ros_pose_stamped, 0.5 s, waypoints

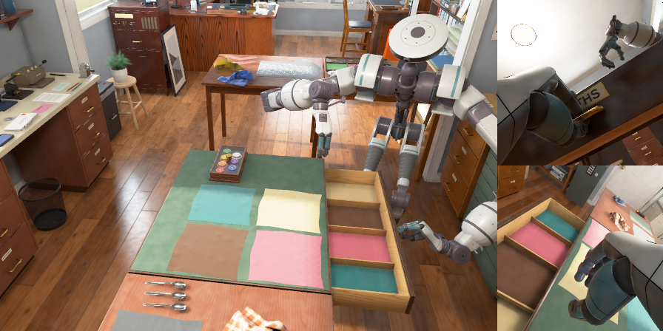R 642 -248 984, -1 0 -100, 94 34 -1, 34, tips 21 31 153, 30 85 154, 6 85 154. L 719 129 708, 30 -91 -27, -8 26 -96, 0, tips 22 -53 152, 30 -64 154, 7 -60 152. Base. Camera 2082 96 1849, -75 -37 -55, -44 90 0
right_pose: {position: {x: 0.6425, y: -0.2480, z: 0.9836}, orientation: {x: -0.573, y: -0.819, z: 0.001, w: 0.003}}
right_gripper: {position: 0.0339}
right_thumb: {thumb_x: 0.0214, thumb_y: 0.0307, thumb_z: 0.1531}
right_index: {index_x: 0.0300, index_y: 0.0849, index_z: 0.1545}
right_middle: {middle_x: 0.0057, middle_y: 0.0851, middle_z: 0.1544}
left_pose: {position: {x: 0.7191, y: 0.1294, z: 0.7084}, orientation: {x: -0.127, y: 0.787, z: -0.596, w: 0.097}}
left_gripper: {position: 0.0000}
left_thumb: {thumb_x: 0.0218, thumb_y: -0.0527, thumb_z: 0.1517}
left_index: {index_x: 0.0303, index_y: -0.0636, index_z: 0.1541}
left_middle: {middle_x: 0.0074, middle_y: -0.0598, middle_z: 0.1516}
base: {forward: 0.0000, left: 0.0000, turn_left: 0.000}

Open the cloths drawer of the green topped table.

right_pose: {position: {x: 0.6419, y: -0.2478, z: 0.9840}, orientation: {x: -0.573, y: -0.819, z: 0.001, w: 0.003}}
right_gripper: {position: 0.0342}
right_thumb: {thumb_x: 0.0214, thumb_y: 0.0304, thumb_z: 0.1532}
right_index: {index_x: 0.0300, index_y: 0.0841, index_z: 0.1540}
right_middle: {middle_x: 0.0056, middle_y: 0.0849, middle_z: 0.1539}
left_pose: {position: {x: 0.7134, y: 0.1469, z: 0.7103}, orientation: {x: -0.126, y: 0.787, z: -0.595, w: 0.098}}
left_thumb: {thumb_x: 0.0265, thumb_y: -0.0846, thumb_z: 0.1359}
left_index: {index_x: 0.0284, index_y: -0.0404, index_z: 0.1426}
left_middle: {middle_x: 0.0066, middle_y: -0.0538, middle_z: 0.1478}
